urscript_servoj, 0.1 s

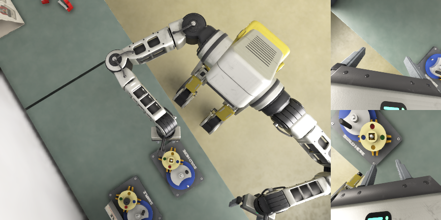R joints 81 27 -81 113 -106 86 40, 406 -18 90, 19 18 -96, 71 -71 0, 54. L joints -14 79 22 127 -113 86 49, 391 406 124, 42 13 -90, 29 -96 0, 110. Torso joints 394. Base. Camera 416 -24 1115, -10 -8 -99, -69 72 1
servoj([1.4101, 0.4674, -1.4208, 1.9663, -1.8476, 1.4936, 0.6944]) # right
rq_move(130) # right
servoj([-0.2371, 1.3842, 0.3895, 2.2137, -1.9793, 1.4950, 0.8479]) # left
rq_move(0) # left
set_torso([0.394])
set_base([0.000, 0.000, 0.0000])

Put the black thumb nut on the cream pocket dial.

servoj([1.4108, 0.5843, -1.4210, 2.0274, -1.7225, 1.5139, 0.3471]) # right
servoj([-0.2371, 1.3846, 0.3892, 2.2141, -1.9800, 1.4953, 0.8489]) # left
